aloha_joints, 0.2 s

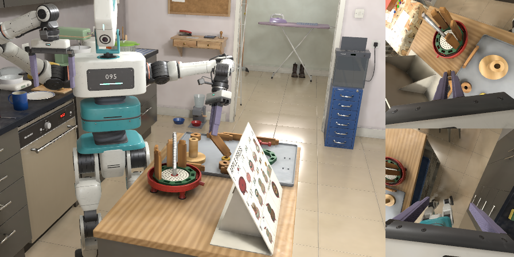R joints 144 45 -103 96 -49 111 -105, 360 -230 1260, 0 0 -100, -34 -94 0, 128. L joints 130 80 -120 107 -78 68 125, 495 362 1063, 41 -26 -87, -91 -21 -37, 11. Torso joints 387. Base. Camera 1996 -168 1679, -90 27 -35, 28 96 2
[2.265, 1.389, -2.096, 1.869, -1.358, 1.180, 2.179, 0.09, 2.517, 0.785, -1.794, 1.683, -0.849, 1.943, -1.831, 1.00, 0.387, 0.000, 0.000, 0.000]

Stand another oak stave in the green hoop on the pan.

[2.161, 1.252, -2.061, 1.734, -1.167, 1.020, 2.255, 0.00, 2.516, 0.786, -1.794, 1.682, -0.848, 1.943, -1.832, 1.00, 0.387, 0.000, 0.000, 0.000]
